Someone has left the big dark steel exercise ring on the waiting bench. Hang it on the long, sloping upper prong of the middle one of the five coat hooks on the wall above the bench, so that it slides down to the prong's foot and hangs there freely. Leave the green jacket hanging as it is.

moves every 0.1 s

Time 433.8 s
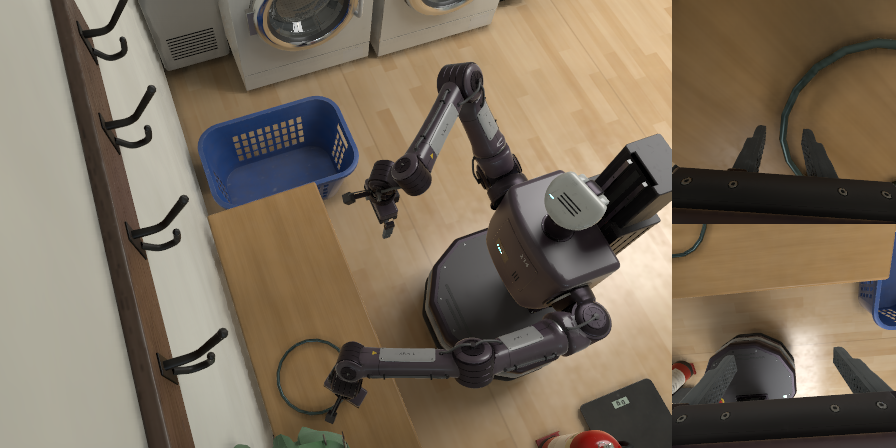C566 R527847409500600500466501594110e574779468 L506920303500600500414500552040e579834310

L502505500
L502505500
L502505501
L502504501
L501504500
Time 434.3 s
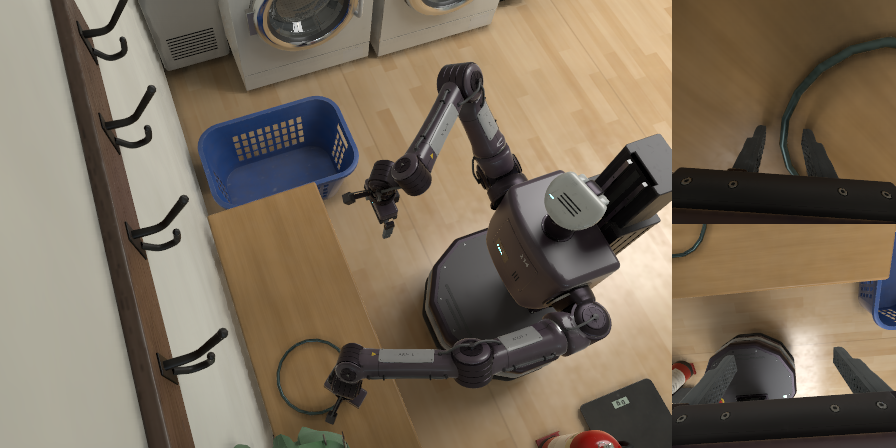C566 R527847409500600500466501594110e574779468 L506923303500600500414500551040e579835310

L501503500
L502502500e498506503
L503501499e499507502
Le499505502
L502500500
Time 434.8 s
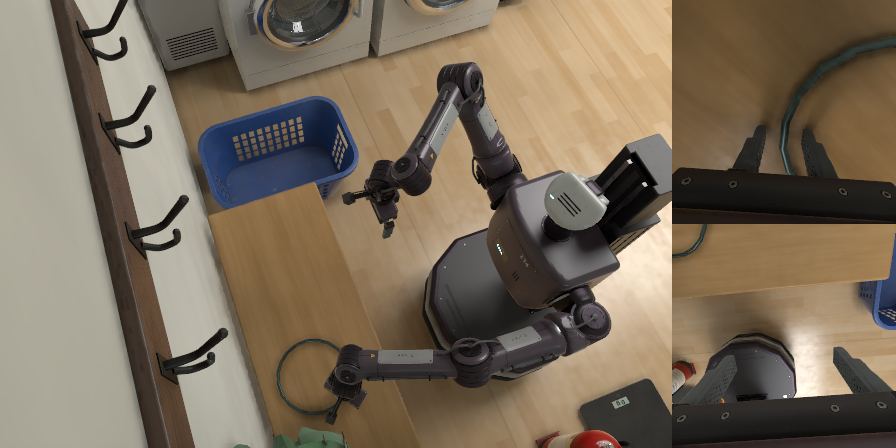C566 R527847409500600499466501594110e574779468 L506924303500600500414500551040e579837311

L502500501
L502501501
hold
L502500500
hold
L502500500
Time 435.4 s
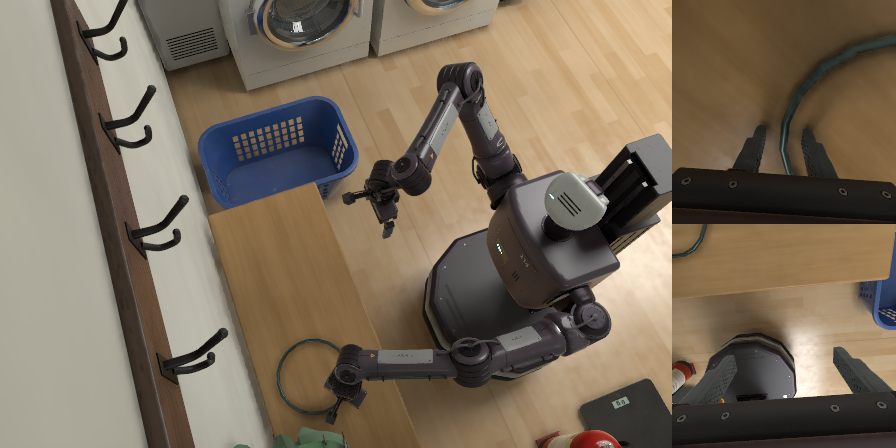C566 R527847409500600500466501594110e574779468 L506925303500600500414500551040e579838311

L501500500
L501500500
L502500500
L503500500
hold
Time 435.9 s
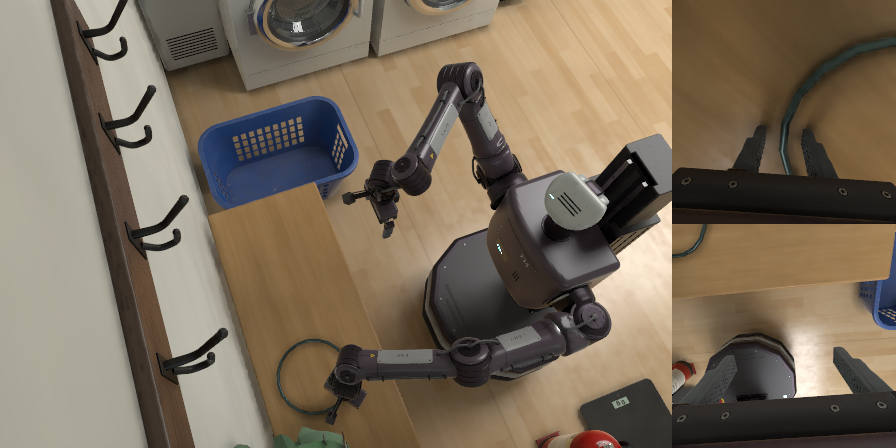C566 R527847409500600499466501594110e574779468 L506925303500600500414500551040e578838311

L502499500
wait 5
L502499500500500500460
hold
hold
hold
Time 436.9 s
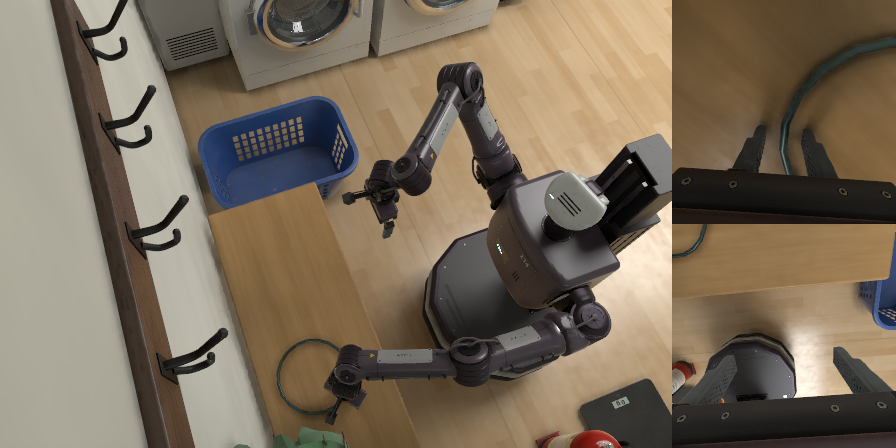C566 R527847409500600500466501594110e574779468 L506925302500600500414500551040e578838312

hold
hold
hold
hold
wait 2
L502498501499502500500
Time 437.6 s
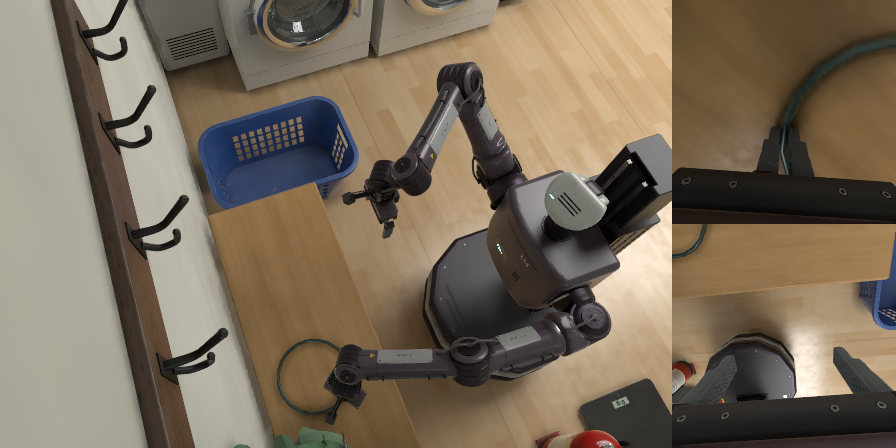C566 R527847409500600500466501594110e574779468 L506925302500600500414500551009e578838312

L503496501499504500500
L503495501499506500500
L503494500499508499500
L503492501498510498500
L503490502497512498500
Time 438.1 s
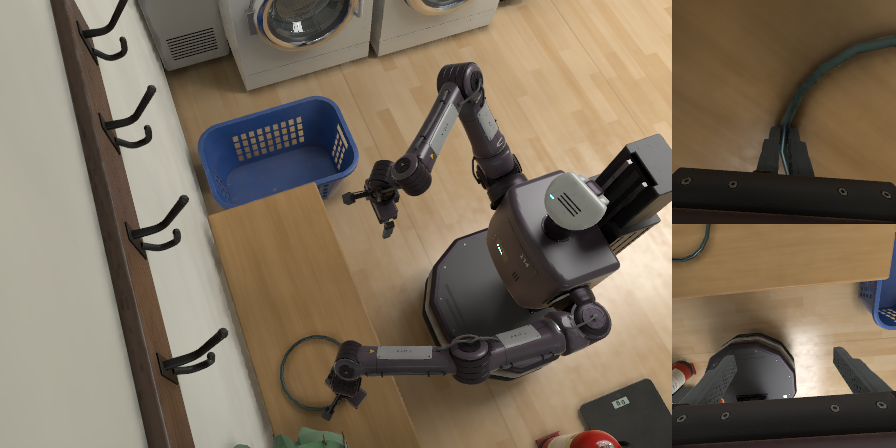C566 R527847409500600500466500594110e574779468 L507923303503600497422504562009e578836313

L503489502497512497500
L503489502496512497500
L504489503495512497500
L504487502495512497500
L503486502495512498500
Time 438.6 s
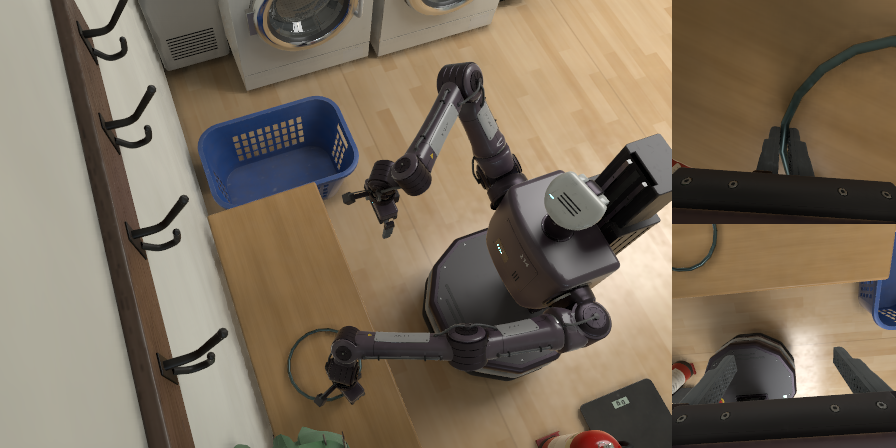C566 R527847409500600500466500594110e574779468 L507917304507599488439514578009e576833320

L503485502494512498500
L504485502493511498500
L503486502493511498500
L502485502493512499500
L502485502493512499500
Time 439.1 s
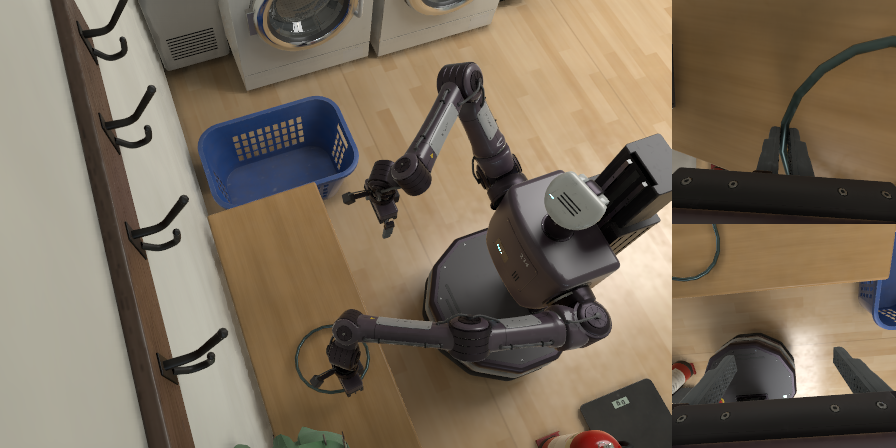C566 R527847409500600500466501594110e574779468 L508910305507596473459528587009e577826323

L502484502492511500500
L501485503492511501500
L500484503492511501500e504483505
L500484502492511501500
L500485502492511502500
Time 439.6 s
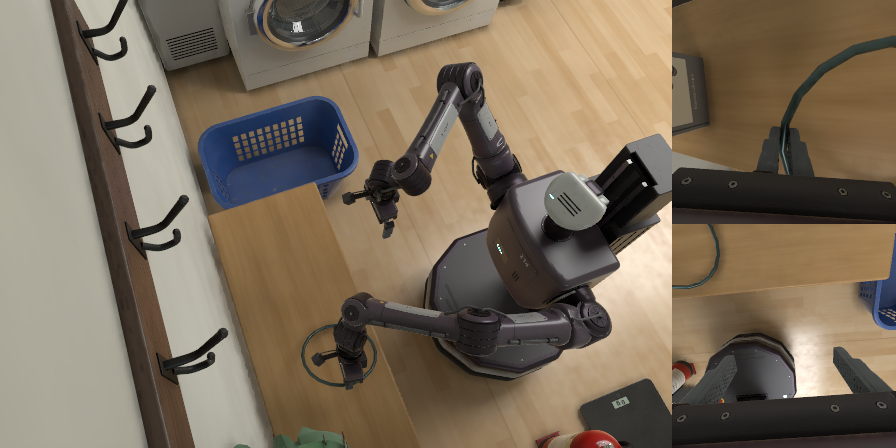C566 R527847409500600499466501594110e574779468 L507901307499590457478542588009e579816324

L499485502492511503500
L499485502491511504500
L500484501491511504500
L500484502492511504500
L499484502492510505500
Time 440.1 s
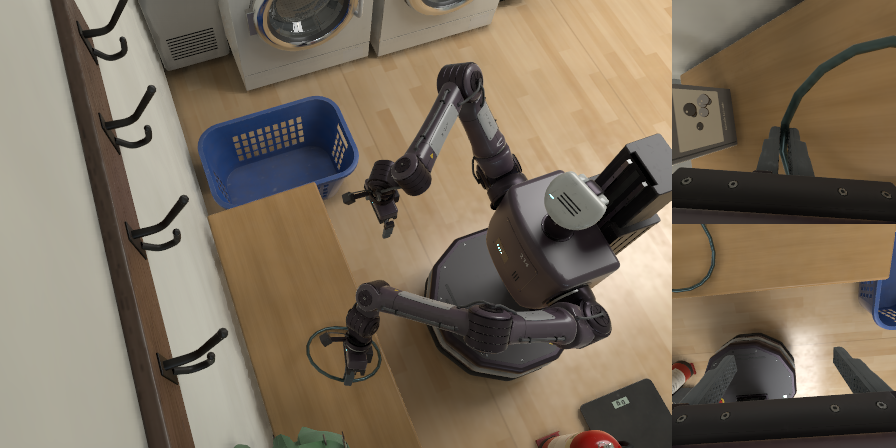C566 R527847409500600499466501594110e574779468 L506893308482581444494556583009e583807324

L498485502492510506500
L498485502492511506500
L499485502492511507500
L499486501492510508500
L498486501493510508500e506493491
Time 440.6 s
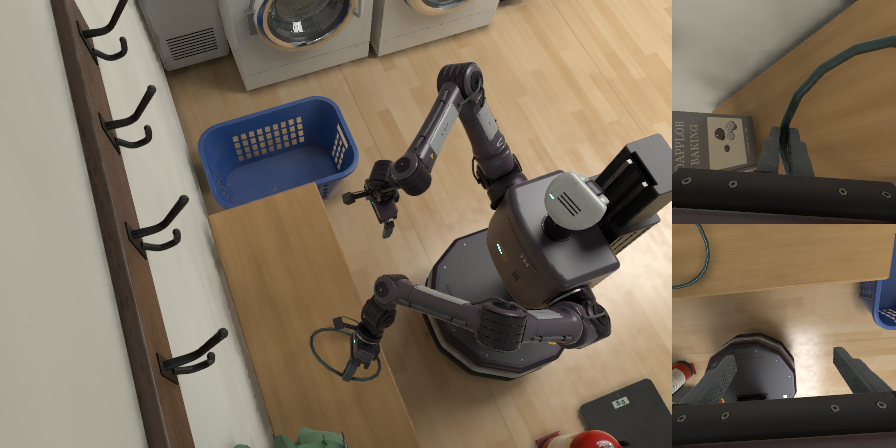C566 R527847409500600499466501594110e574779468 L505885309461568438501568573009e588799323

L497486501493510508500e504498486
L497486500493510509500e504499485
L497487501494510510500e506497488
L498487502495510510500e506498487
L498487501495510511500e505501483
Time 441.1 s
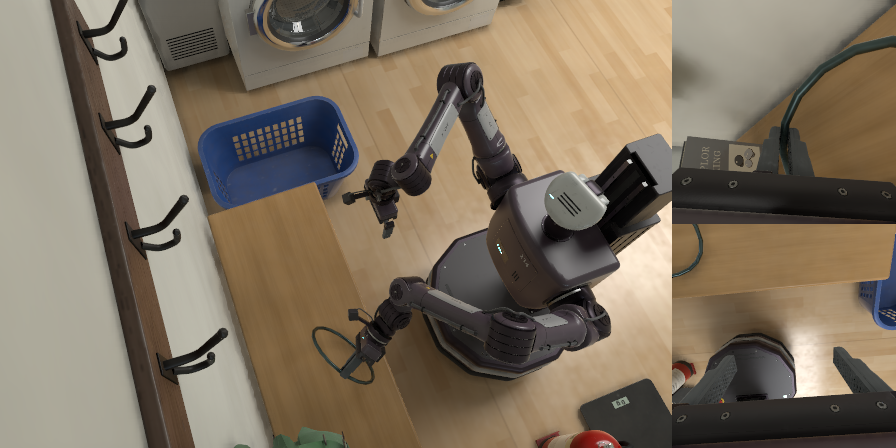C566 R527847409500600499466501594110e574780468 L503878310438551440502577564009e591797315

L498487501495510511500e504503481
L499489501495510511500e504505480
L500489502496510512500e504508479
L500489502496509512500e505508479
L500489501496509512500e506508479
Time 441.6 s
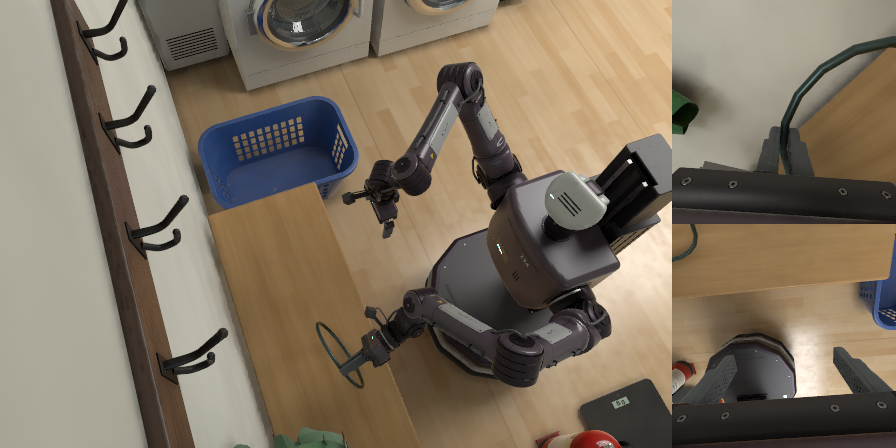C566 R527847409500600499466501594110e574779468 L502872311419530449495583556009e594799304

L499490501497509513500e508507479
L500491500498509513500e509505481
L501491501498508513500e508499488
L502491501499506511500e505493500
L502492501499505509500e502490509
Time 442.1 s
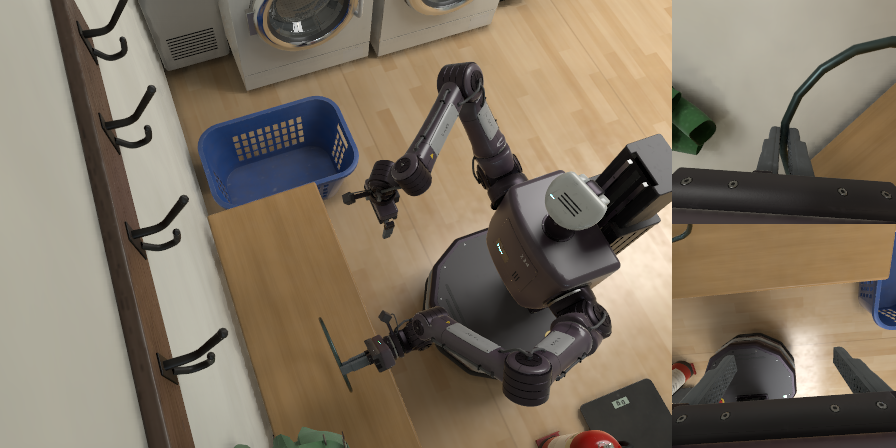C566 R527847409500600500466500594110e574779468 L502867311408508461484583554009e598800297

L501494501499504507500
L501495500499502505500
L501497500500501503500
hold
hold
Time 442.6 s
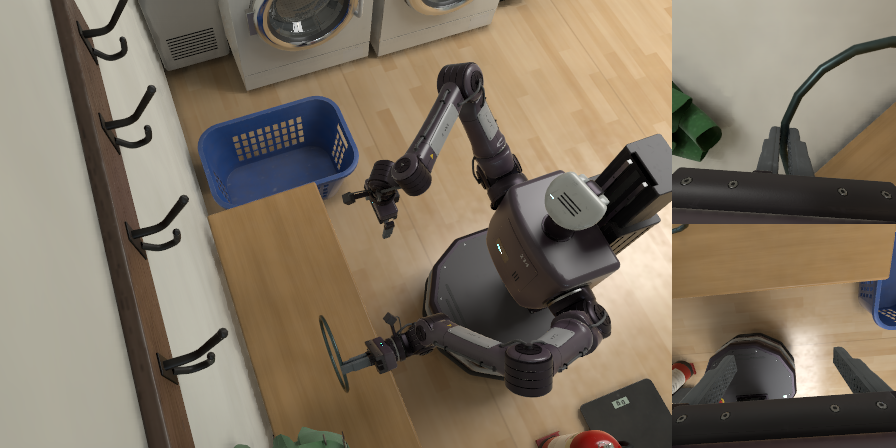C566 R527847409500600500466500594110e574779468 L502865311406500465480582554009e598797300

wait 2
L500499500
L499500501
hold
L501499500
hold
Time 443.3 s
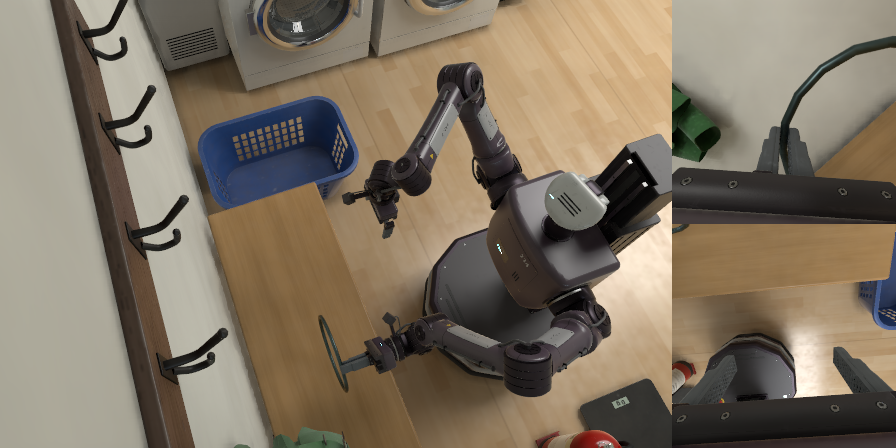C566 R527847409500600500466500594110e574779468 L501865312406500465480582554009e598797300

hold
R501499500 L501498500
R501496500e498497498 L501496500e498498501
R501493500e498493498 L501493500e498495501
R501490500e498490498 L501489500e498491501
R501487500e498487498 L501486500e498488502
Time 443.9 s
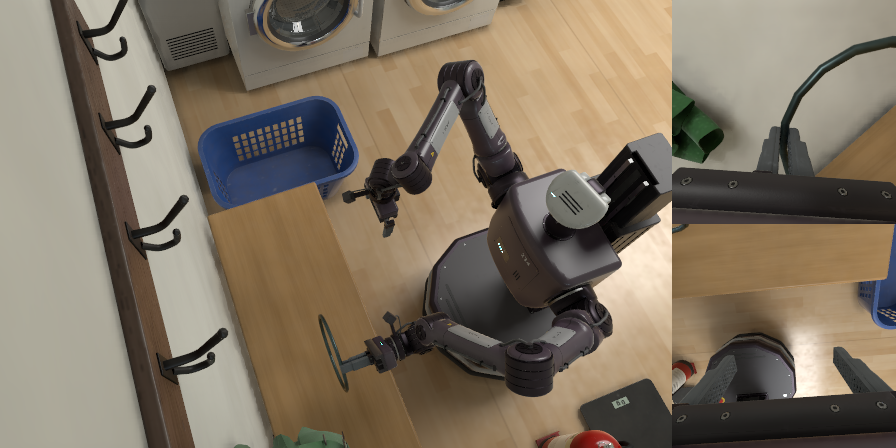C566 R527845409500600500466500594110e574777468 L501863311406500465480582554009e598795300

R501483500e498484498 L501483500e498485502
R501481500e498481498 L501481500e498482501
R501478500e499479498 L501478500e499480501
R501475500e500478497 L501475500e500478501
R501474500e500478496 L501474500e501478501
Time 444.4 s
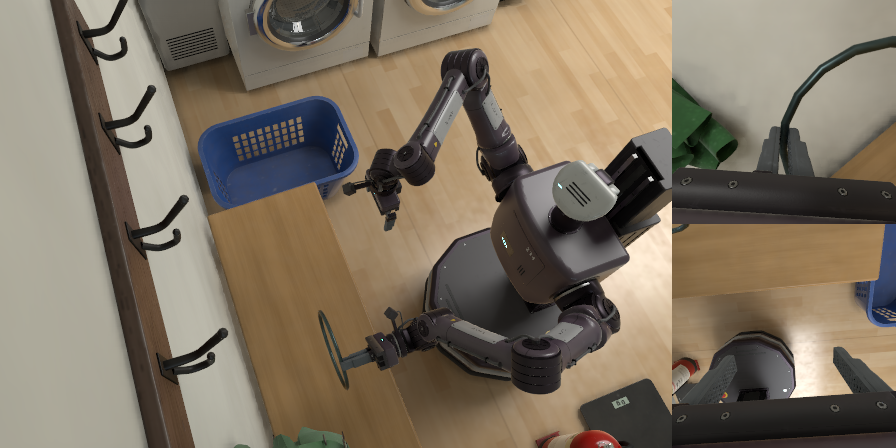C566 R527833409500600499466501594110e574766467 L501852311406500465480582554009e598784300

R501476500e500479497 L501476500e500479501
R501479500e499480498 L501478500e499481501
R501480500e498480498 L501479500e498481501
R501479500e498479498 L501478500e498480501
R502478499e498479498 L501478500e498480502
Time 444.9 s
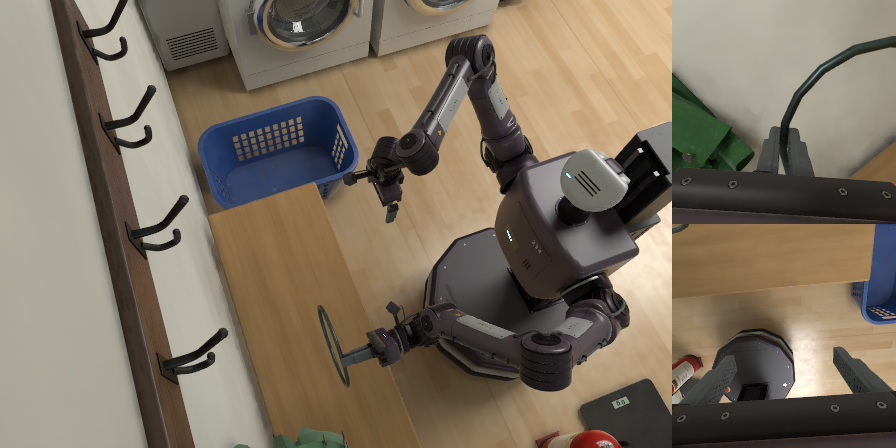C566 R527823409500600500466500594110e575754467 L501841311406500465480582554009e599772300

R502478500e499479498 L501478501e498480502
R501480500e498480498 L501479500e498481502
R501479500e498480498 L501478500e499480501
R501479500e498480498 L501479500e498481502
R501480500e498480498 L501480500e498481502
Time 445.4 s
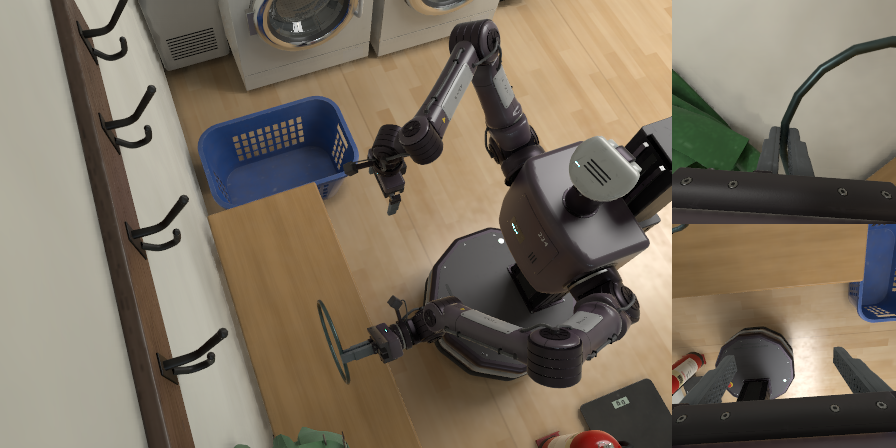C566 R527810409500600500466500594110e575743467 L501828311406500465480582554009e599761300

R501479500e499480498 L501479500e498481502
R501479500e499480497 L501478500e499480501
R502479500e498480498 L502478501e499481501
R502480500e498480498 L502479500e498481502
R501480500e498480498 L501480500e498481502
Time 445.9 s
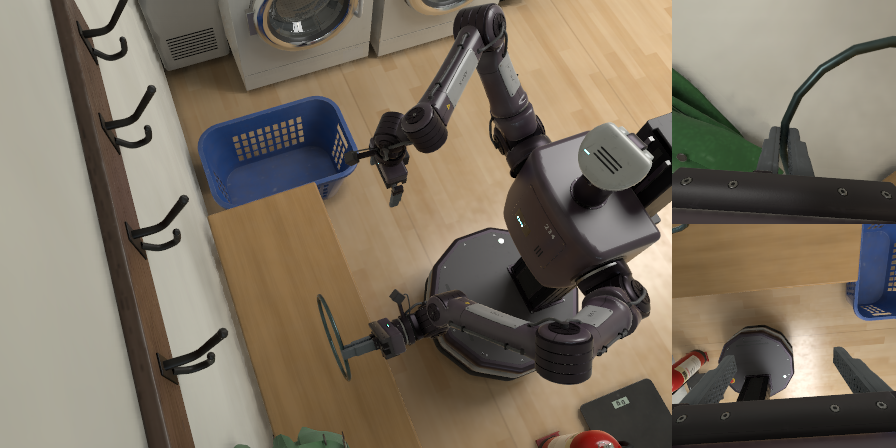C566 R527799409500600500466500594110e575732467 L501817312406500465480582554009e599750300

R501480500e498480498 L501480500e498481502
R501478499e498480497 L501478500e499480502
R501478499e498480497 L501478500e499480502
R501480500e498480498 L501479500e498481502
R502481500e498480498 L501480500e498481502
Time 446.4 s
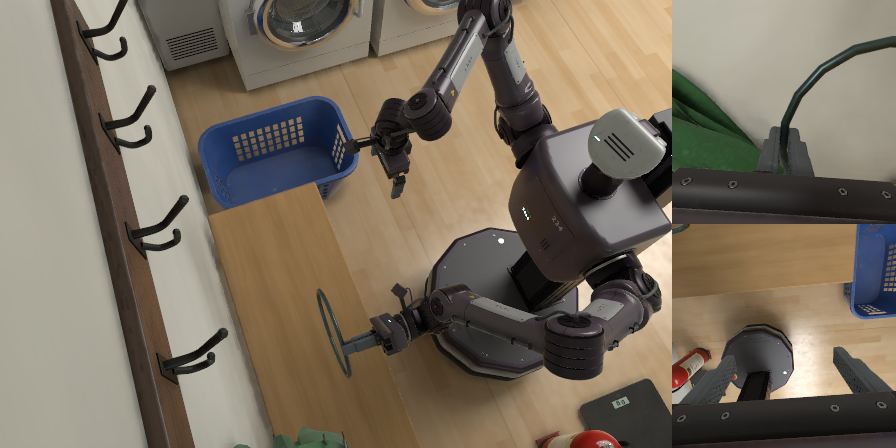C566 R527788409500600500466500594110e575721467 L501806312406500465480582554009e599739300

R502481500e498480498 L501480500e498481502
R501479500e498480498 L502479500e498481501
R501477500e499479497 L502477500e499480501
R501479500e498480498 L502479500e498480502
R502480500e498480498 L501479500e498480502
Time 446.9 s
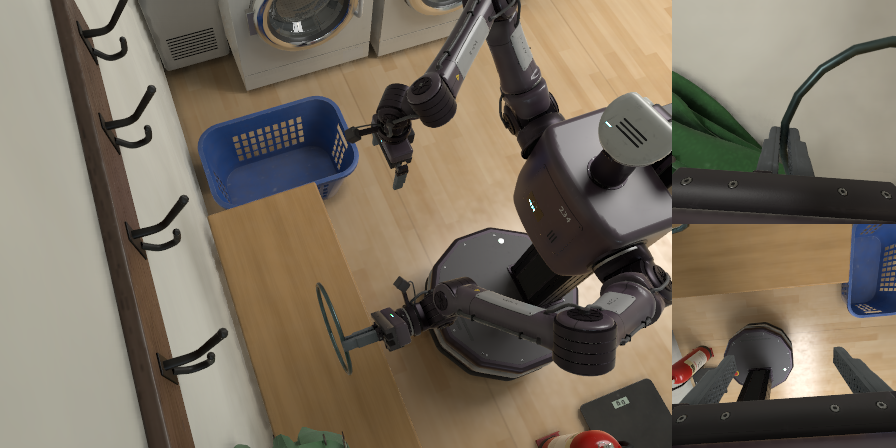C566 R527777409500600500466501594110e575710467 L501796312406500465480582554009e599727300

R501480500e498480498 L501479500e498480502
R501479500e498480497 L501479500e498480502
R502478500e499480497 L502478500e498480502
R502479500e498480497 L501479500e498481502
R501480500e498480498 L501479500e498481502
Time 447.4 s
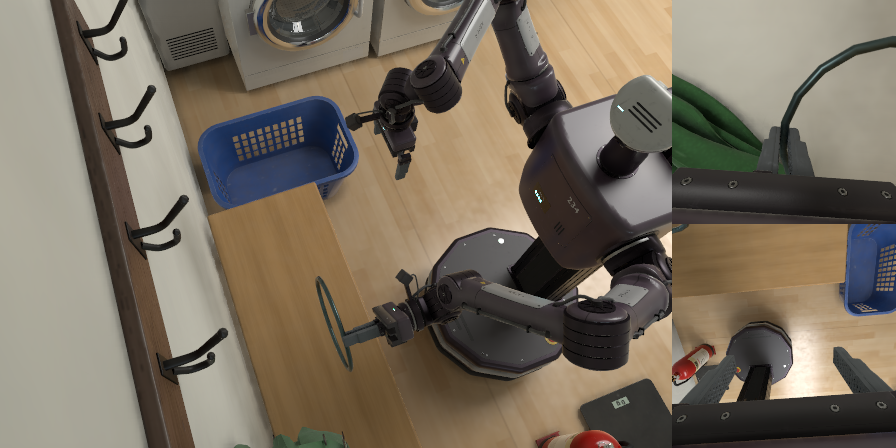C566 R527766409500600500466500594110e575698467 L501784311406500465480582554009e599716300

R501480500e498480498 L501480500e498481502
R501480500e498480498 L502479500e498481502
R502479500e498480497 L502478500e498480502
R502479500e498480497 L502478500e498480502
R502480500e498480498 L501480501e497481502
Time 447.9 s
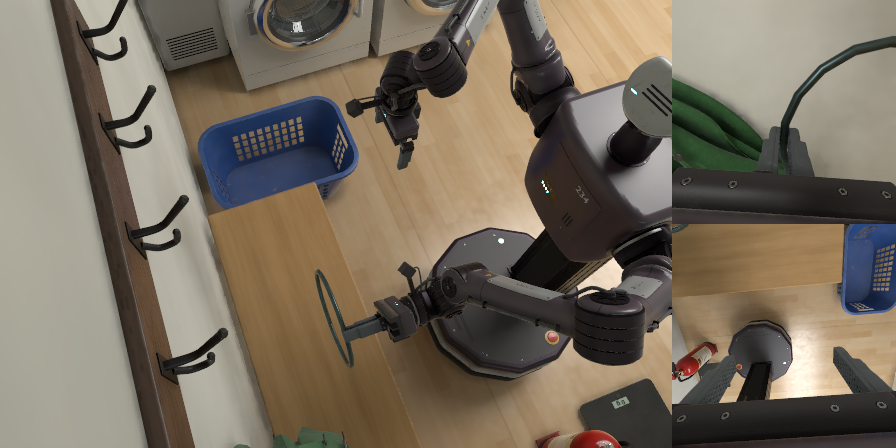C566 R527754409500600500466500594110e575687467 L501772311406500465480582554009e599705300

R501482500e497481499 L501483500e496482503
R501486500e496483499 L501486500e495485503
R501490500e496488499 L501489500e496489503
R502493500e497493498 L502492500e498493502
R502495500 L502495500
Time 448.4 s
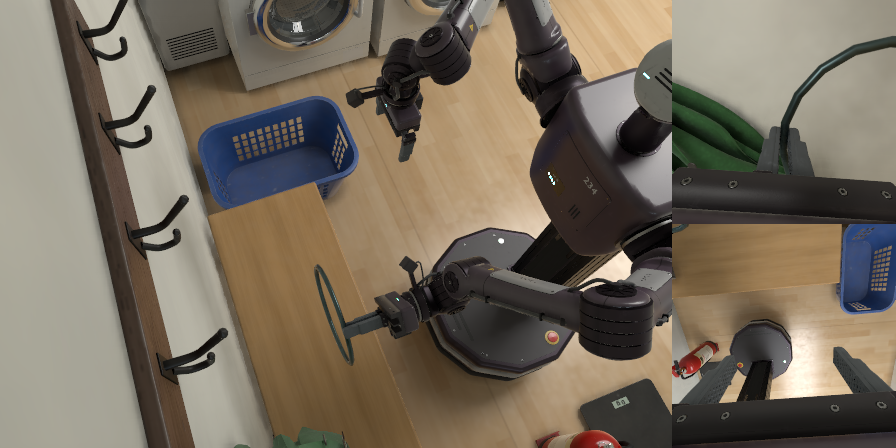C566 R527748409500600500466500594110e574680468 L501766312406500465480582554009e598698300

hold
hold
hold
hold
R501496500e498497497 L501496500e498498502
R502492500e498492497 L502491500e498493502
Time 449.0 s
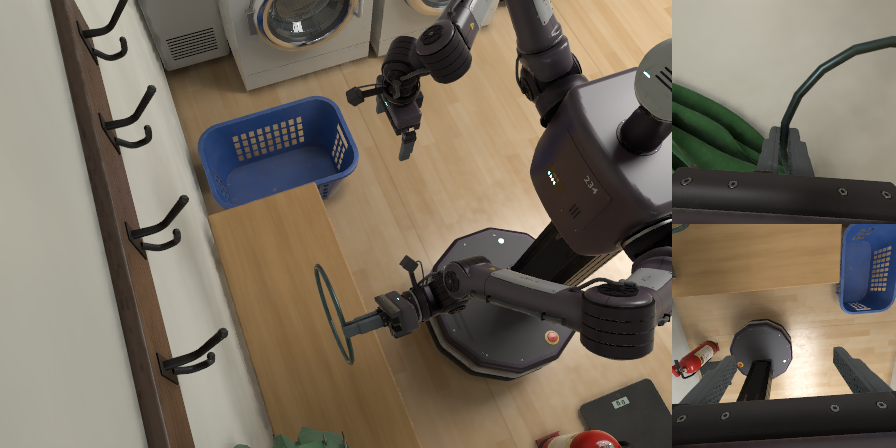C566 R527746409500600499466501594110e574679468 L501765311406500465480582554009e598697300

R502487499e498487497 L502486500e498488502
R502483500e498483497 L502482500e498484503
R502478500e499480497 L501478500e499480502
R502475500e499478495 L501474500e500478501
R501474500e499477495 L502474500e501478501
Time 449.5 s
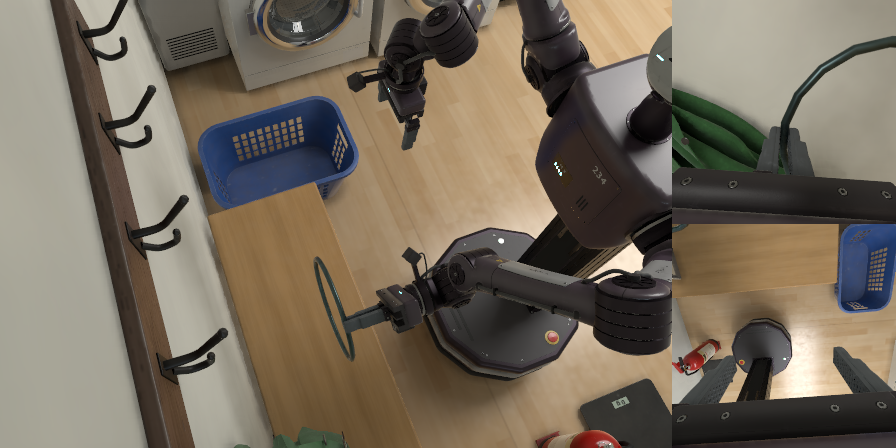C566 R527735409500600500466500594110e575669468 L501753311406500465480582554009e599687300

R501476500e499478496 L502476500e499478502
R502478499e498479497 L502477500e498479503
R502479499e498479497 L501478501e498480503
R501479500e498479497 L501478501e498480502
R501478500e498479497 L501478500e498480502
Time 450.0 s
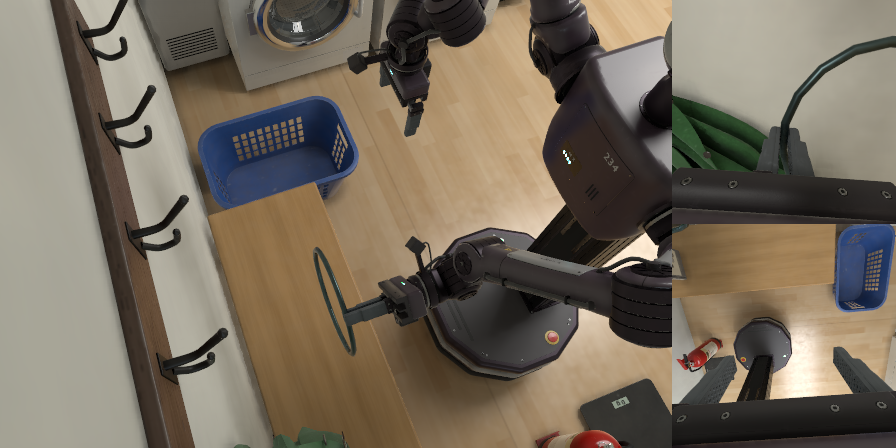C566 R527724409500600500466500594110e575657467 L501742312406500465480582554009e599675300

R502479500e498480497 L502479500e498480502
R502480500e498481498 L502480500e497481503
R502479500e498480497 L502479500e498481502
R502480500e498480497 L502479500e498481502
R502479500e498480497 L502479500e498480502
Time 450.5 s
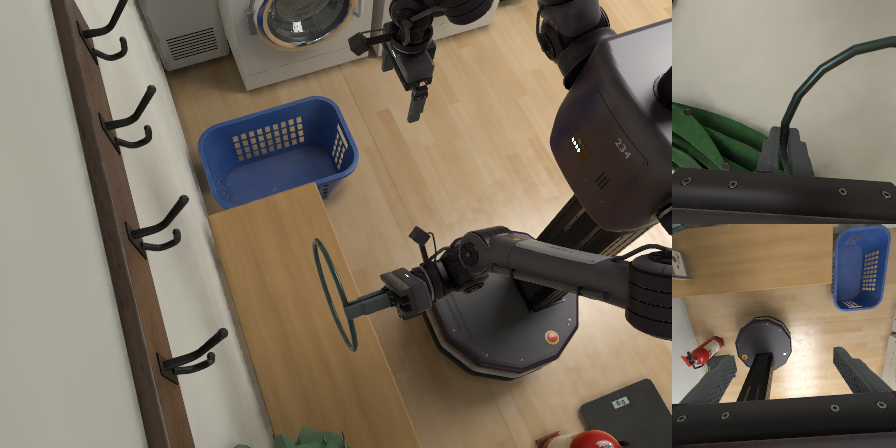C566 R527712409500600500466500594110e575646467 L501730312406500465480582554009e599664299

R501478500e498479497 L502478500e498480503
R501478500e498479497 L501478500e498480503
R502479500e498480497 L501479500e498480503
R502480500e498480497 L502479500e498481502
R502481499e497480497 L502480500e498481502
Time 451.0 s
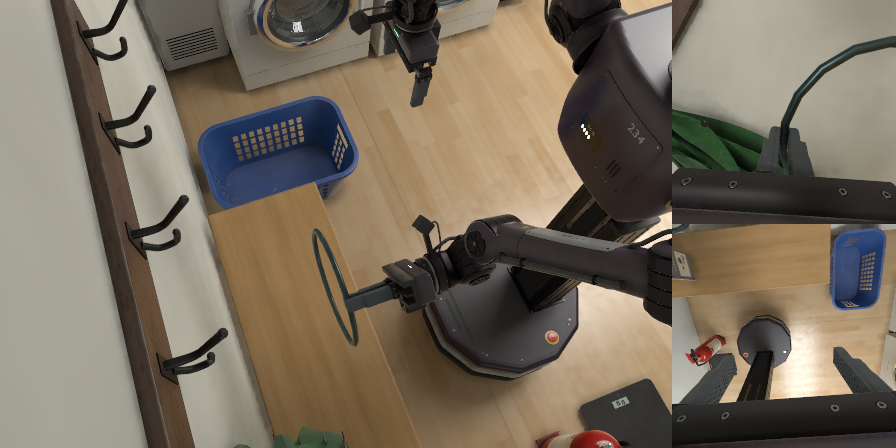C566 R527701409500600500466501594110e575635467 L501719312406500465480582554009e599653300

R502480499e497480497 L502480500e497481503
R502479500e498480497 L502479500e497480503
R502479500e498480497 L502478500e498480503
R502480500e498480497 L502479500e498481502
R502483500e496481498 L502482500e496482503
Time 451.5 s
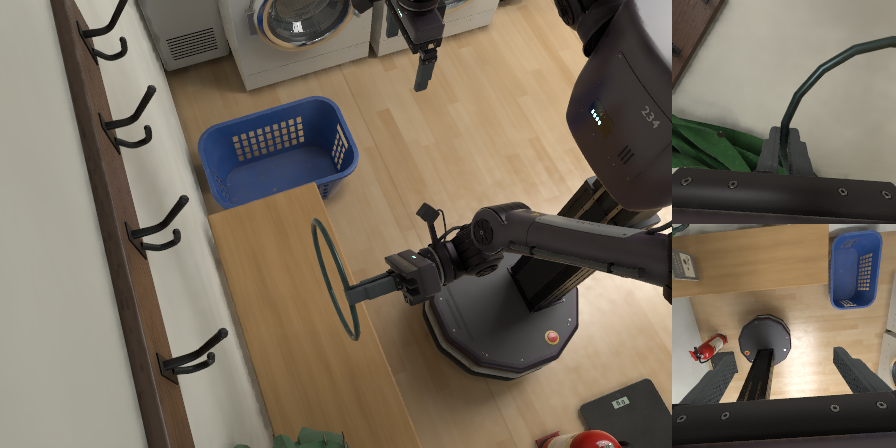C566 R527690409500600500466501594110e575624467 L501708311406500465480582554009e599642300

R502487500e495484499 L501486500e494485504
R501492500e496490498 L501492501e495491504
hold
L502498500
hold
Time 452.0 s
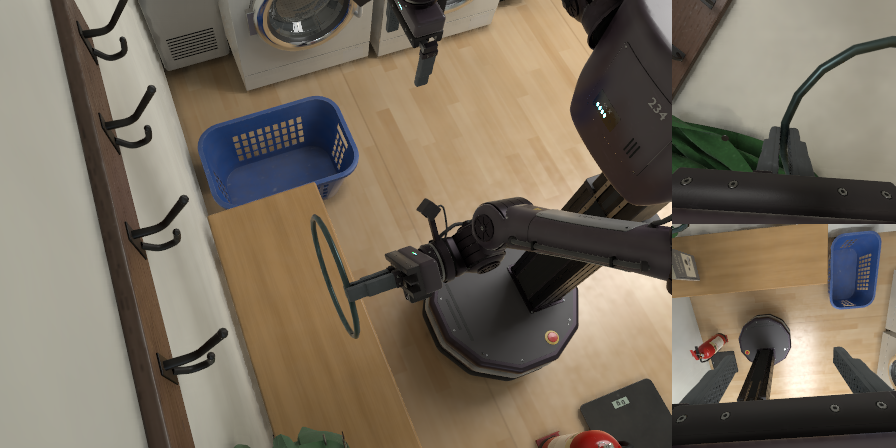C566 R526688409500600500466501594110e574620468 L501706312406500465480582554009e598638300

R503498500
hold
L502497500
L501493500
L501489500
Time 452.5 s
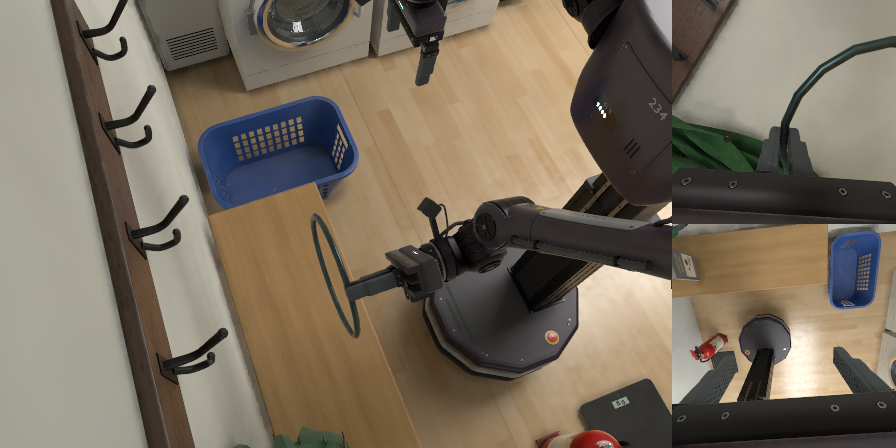C566 R527687409500600500466501594110e574620468 L501704311406500465480582554009e599637300

L501484501
L500478500
L498473499
L497468498e514493490
L497463498500499501500e518498481
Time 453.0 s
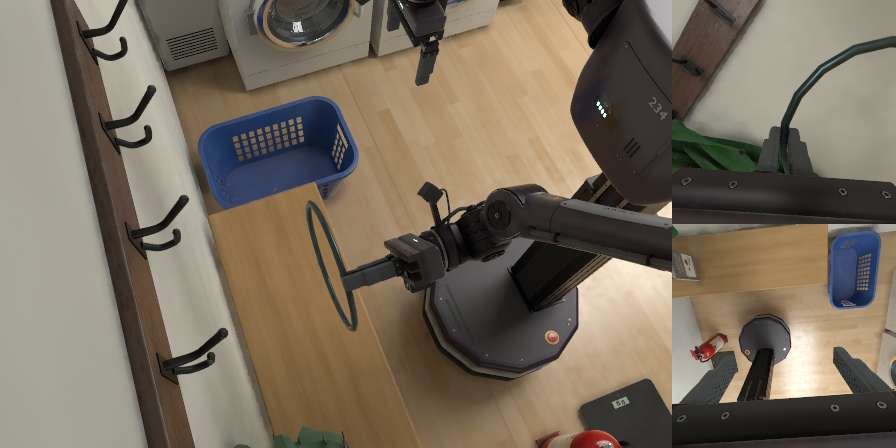C566 R527687409500600499466501594110e574619468 L499690311406500465480582554009e605632297

L497461497e519501480
L496460497e517503481
L495459497e515503483
L495460497
L495460498
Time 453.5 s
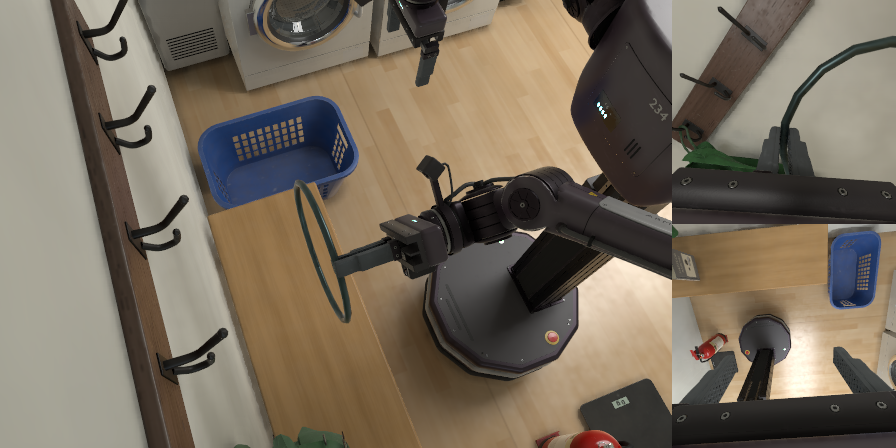C566 R527687409500600500466500594110e574619468 L496669309407500464479582554009e615633287

L495461498
L494462498e507491505
L493464497e505491507
L493465497e503493506
L493467496e501494505
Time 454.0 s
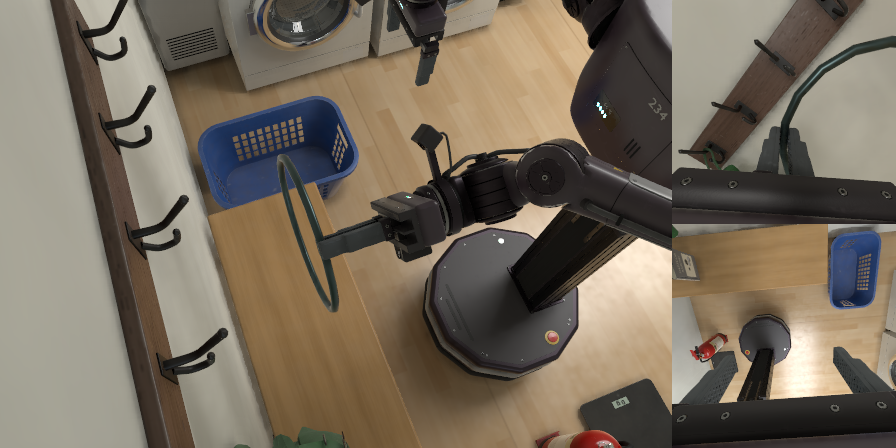C566 R527687409500600500466501594110e574620468 L491649308407500464479582554009e619628289

L492468495e500495505
L491470496e498496506
L492471496e497497506
L492473496e496497506
L492475495e495498506
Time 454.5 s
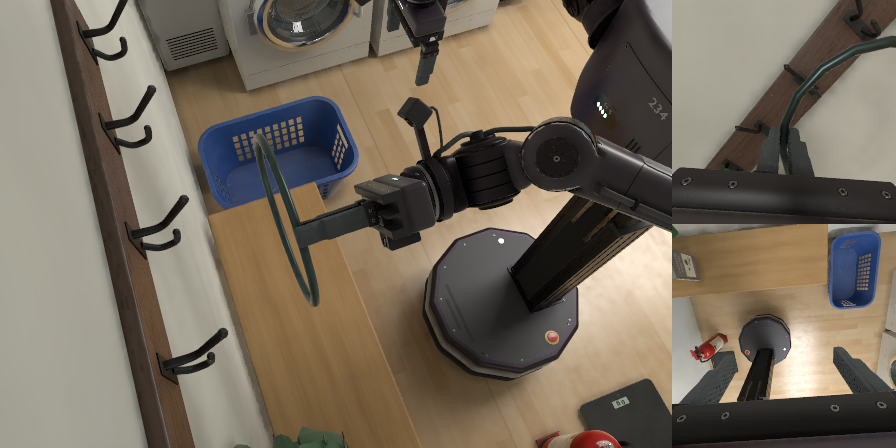C566 R527687409500600500466500594110e574619468 L486635305407500464479582554009e619626292

L492477495e494499507
L491479495e493499507
L492482496
L493486496
L494490497
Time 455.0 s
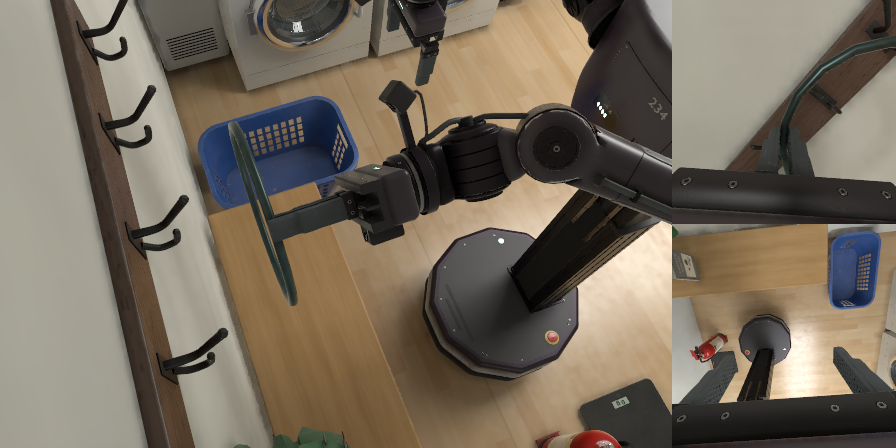C566 R527687409500600500466500594110e574619468 L480625302407500464479582554009e616625295

L495492498
L498495498
L500496499
hold
L502498500
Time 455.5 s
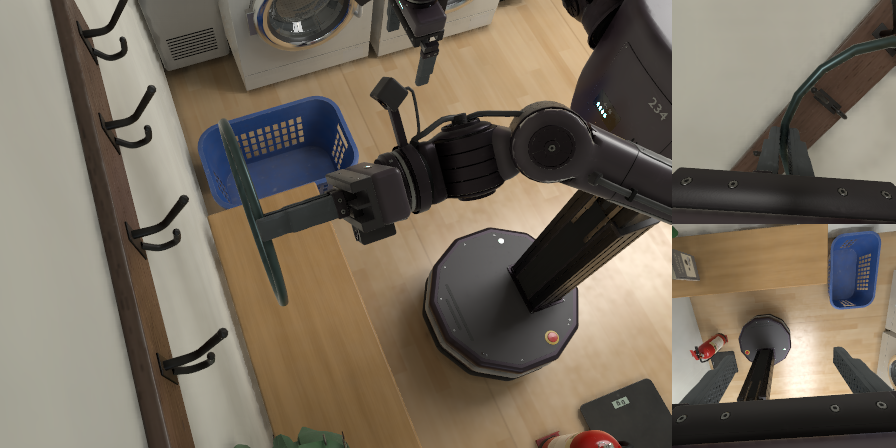C566 R527687409500600500466500594110e574619468 L478623302407499464479582554009e615625296

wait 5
L503499500
hold
L503498499
hold
hold
L501499500
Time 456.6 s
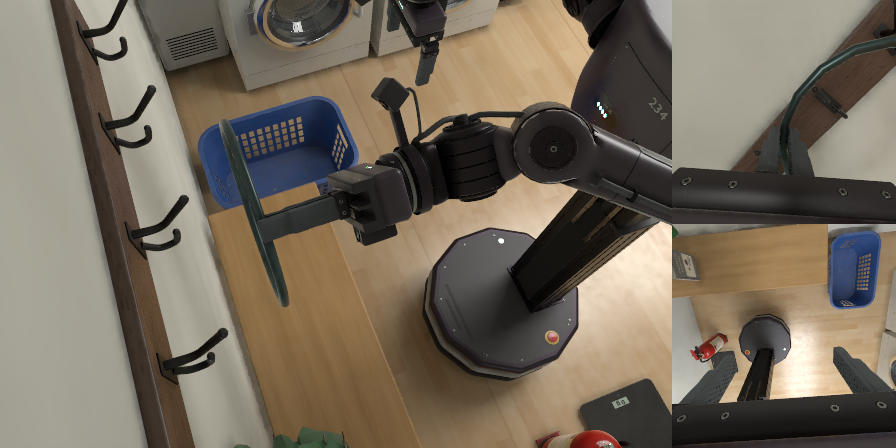C566 R527687409500600500466500594110e574619468 L478623301407499464479582554009e615625296

L500499499501501500500
L498499499
L497499498
L495499498
L494499497
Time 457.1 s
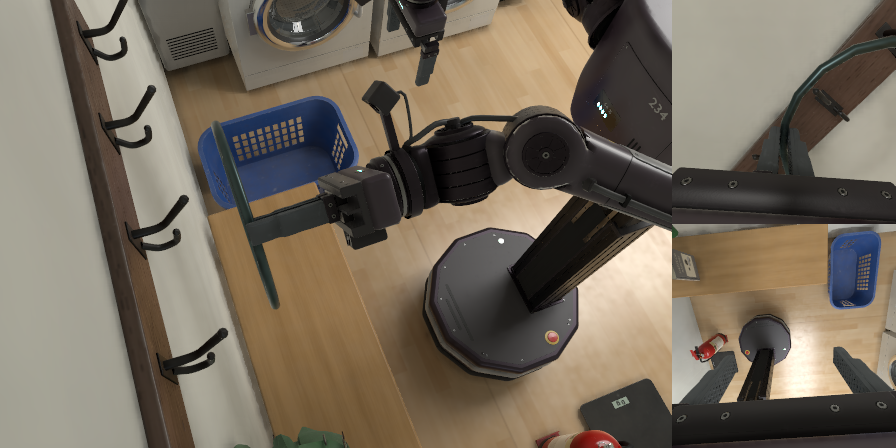C566 R527687409500600500466500594110e574619468 L475623300406500465480581554009e613626297

L493499497
L491498496
L490499496e488504508
L490499497e488504509
L490498497e488505508
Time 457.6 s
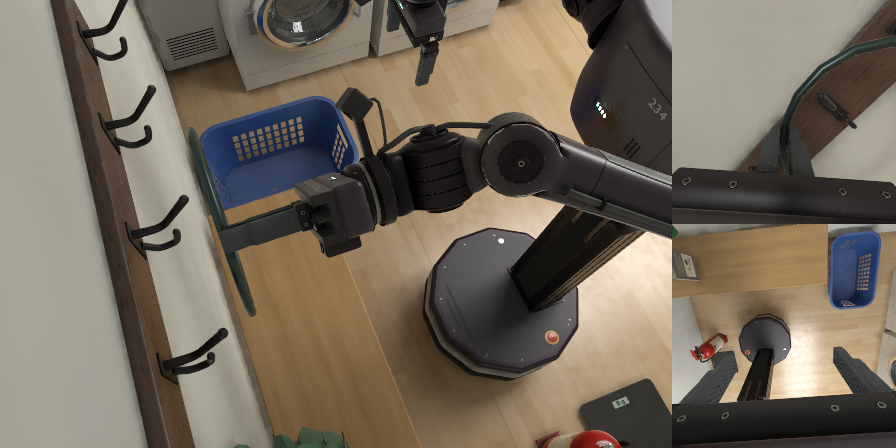C566 R527687409500600500466500594110e574619468 L469623298406500465480581554009e609627299

L490499496
L491500495
L491500495
L491500495
L491501496
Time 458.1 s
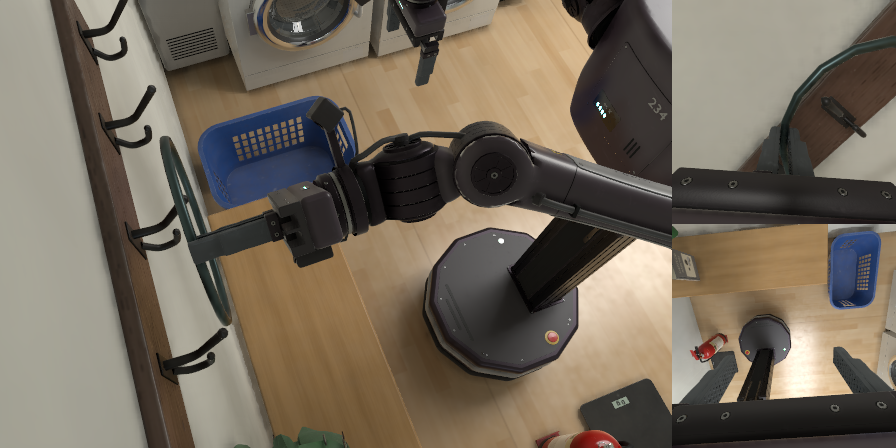C566 R527687409500600500466500594110e574619468 L463623296406500465480581554009e603630302

L491502496
L491504496
L492506497
L494507497
L494507497
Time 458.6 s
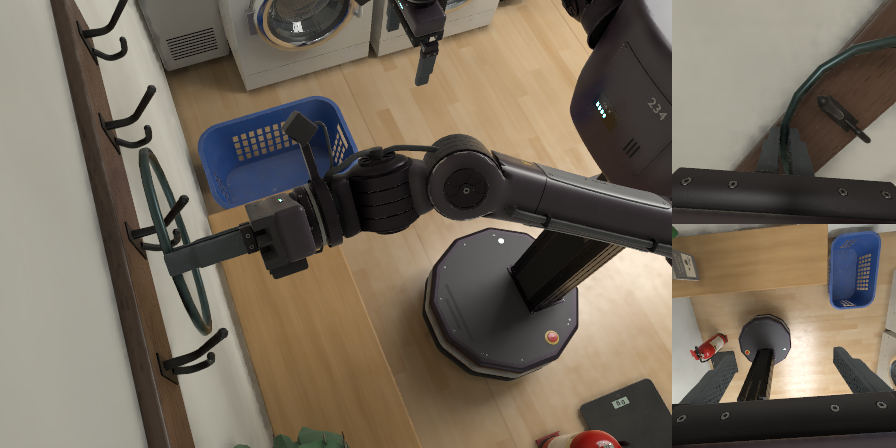C566 R527687409500600500466500594110e574619468 L457627294406500465480581554009e598634304

L494508496
L495509497
L496509497
L497508498
L499508498
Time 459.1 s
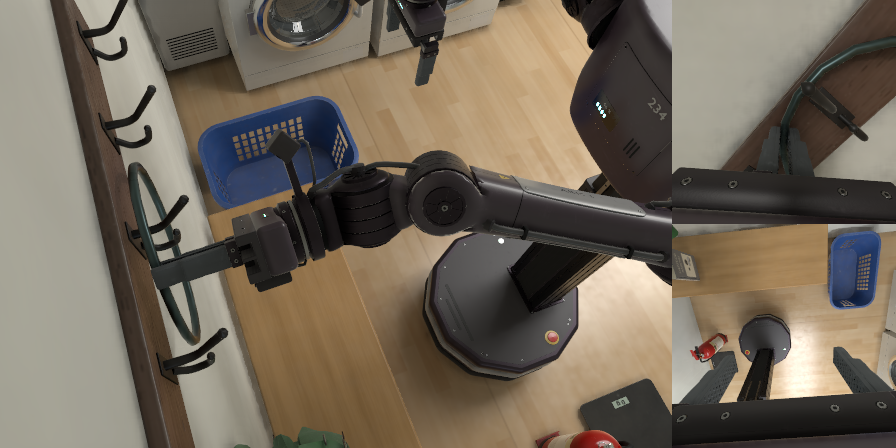C566 R527687409500600500466500594110e574619468 L453632293406500465480581554009e595637305

L500507499
L501506499
L502504499
L502503499
hold
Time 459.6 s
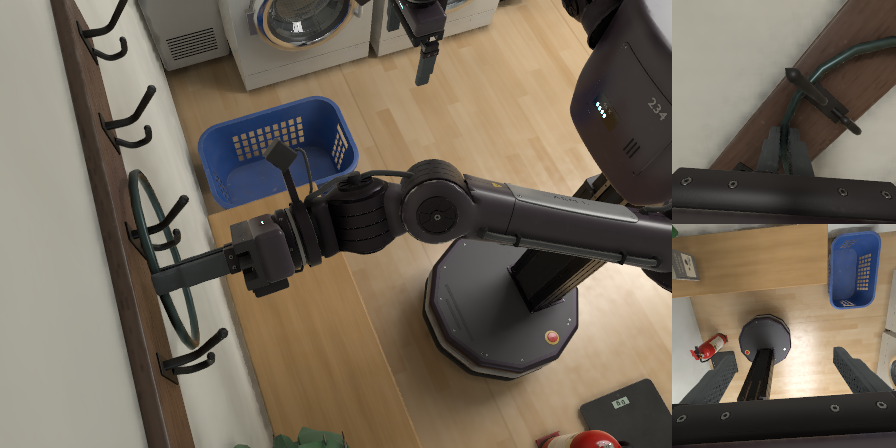C566 R527687409500600500466500594110e574619468 L452635292406500465480581554009e594639305

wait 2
L503500500
L503501499
L503501498
L503501497
hold
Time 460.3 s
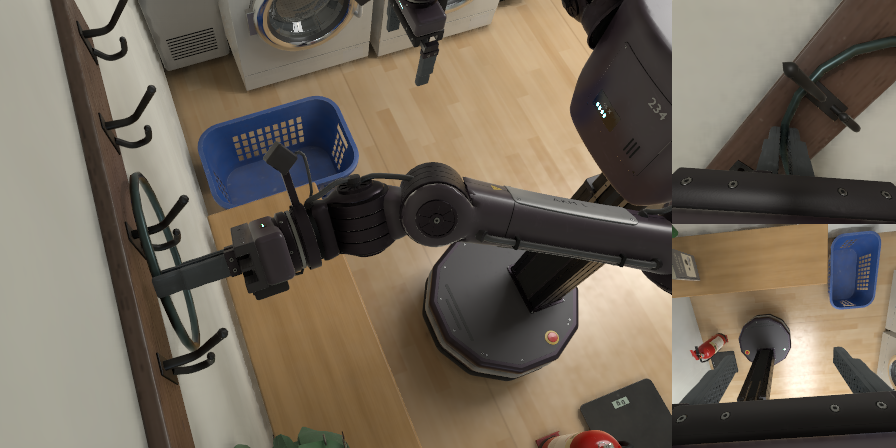C566 R527687409500600500466501594110e574619468 L452636292406500465480581554009e594639304

L503500498
L503500499
hold
L503500500
hold
